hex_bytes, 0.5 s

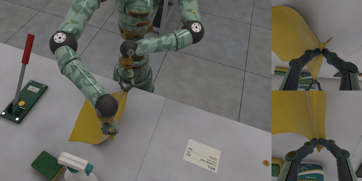R -59 731 350, 0 100 0, 97 0 -23, 0, tips 0 -3 97, 0 7 97. L -13 733 541, -8 93 -36, 97 -1 -24, 0, tips 0 12 96, 0 1 96. Camera 825, 3 81 59, 100 -4 0

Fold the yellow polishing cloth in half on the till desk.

7FAA1E435802807969FF48008008008008008006C1B3C47587A97994BFFF800800800800800800
